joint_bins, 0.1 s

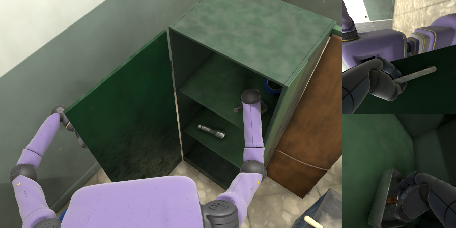R joints 53 34 -5 75 13 -83 -16, 630 -526 883, -10 -41 -91, 99 -4 -10, 28, tips 17 20 105, 26 63 107, 7 63 107. L joints 80 37 -71 66 135 -103 -165, 519 177 914, 3 -83 -56, 100 3 0, 0, tips 17 -38 103, 26 -41 104, 7 -41 104. Torso joints 267. Camera -119 -165 2031, 55 2 -84, -9 -99 -8

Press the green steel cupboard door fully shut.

132 129 128 132 129 120 127 80 128 128 128 128 125 127 128 128 128 128 128 128 128 128 128 128 0 128 128 128 128 128 128 128 128 128 128
